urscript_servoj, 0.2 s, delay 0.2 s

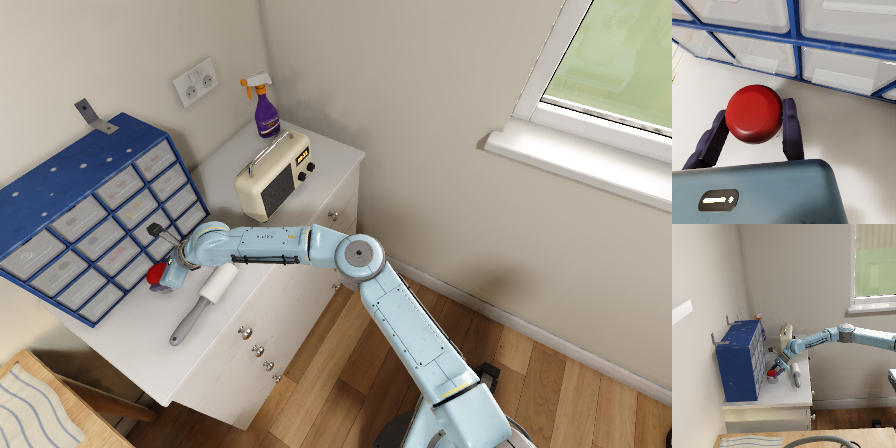R joints 34 85 83 63 105 -36 12, 861 -8 870, 74 37 -57, 45 -90 0, 61. Torso joints 452. Base. Camera 266 120 1607, 32 -50 -81, -85 -53 -2
servoj([0.5972, 1.4814, 1.4470, 1.0923, 1.8329, -0.6222, 0.2038])
rq_move(40)
set_torso([0.452])
set_base([0.000, 0.000, 0.0000])

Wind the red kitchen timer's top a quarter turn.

servoj([0.5969, 1.4560, 1.3966, 1.1189, 1.7697, -0.5901, 0.3054])
rq_move(60)
